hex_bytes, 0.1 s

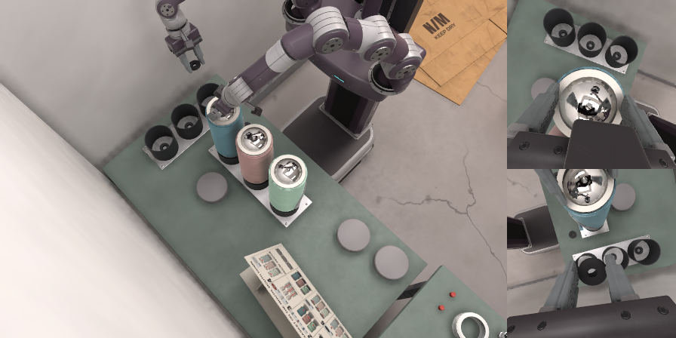R -232 1128 778, 19 95 -24, -78 0 -63, 39. L -152 1193 661, -37 89 26, 58 0 82, 88. Base. Camera 1574, -4 94 35, 100 4 0

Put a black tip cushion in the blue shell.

82D806812800800800B14830802788800800800105800800800
